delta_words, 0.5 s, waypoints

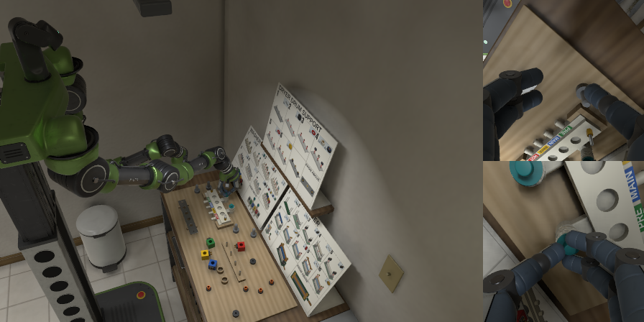R -22 1286 1283, -6 100 0, -100 -6 -1, 0, tips 0 -7 145, 12 11 147, -12 5 145. L -245 1229 1334, 1 100 0, 54 0 84, 39, tips 0 29 146, 12 -27 146, -12 -27 146. Base. Camera 1353, 2 65 76, 100 -4 0

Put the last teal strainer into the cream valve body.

R right 1 down 2 open 25t500487500i500511500m500517501 L right 1 open 1t500500500i500500500m500500500 B500500500
